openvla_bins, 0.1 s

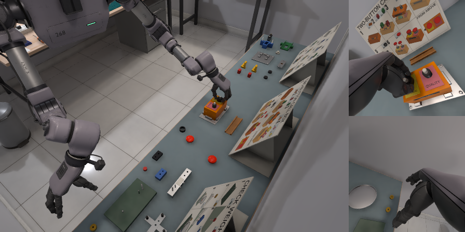R -296 253 706, 8 75 66, -76 48 -44, 96, tips 15 -12 123, 26 105 124, 5 106 125, -16 106 122, -40 102 103. L 238 -93 1223, 3 68 73, -89 -32 33, 24, tips 15 -27 124, 22 -65 125, 5 -68 125, -12 -42 56, -28 -40 51. Base. Camera 1720, -2 -68 -73

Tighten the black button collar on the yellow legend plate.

128 128 128 128 128 128 255 128 128 128 128 128 128 128 128 128 128 128 128 128 128 128 127 128 128 129 153 155 23 127 129 128 128 128 128 128 128 128 128 128 128 128 128 128 128 128 128
